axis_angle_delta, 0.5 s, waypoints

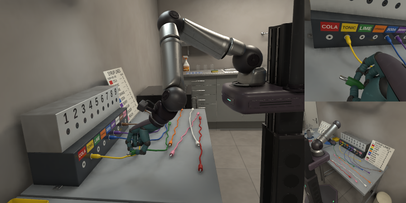R 517 261 81, 24 24 -94, 73 -68 1, 3, tips 18 34 106, 19 58 108, 7 45 63, -10 42 56, -22 42 51. Base. Camera 397 965 416, 7 -97 -21, -100 -5 -7

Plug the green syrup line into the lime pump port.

position: 4.4 -6.8 0.2; rotation: 0.04 -0.11 -0.99 33.7; gripper: 0.0; thumb: 0.2 1.6 -0.9; index: 0.3 -1.7 -1.0; middle: 0.0 -0.1 0.0; ring: 0.0 0.0 0.0; little: 0.1 -0.1 0.1
base: 0.0 0.0 0.0
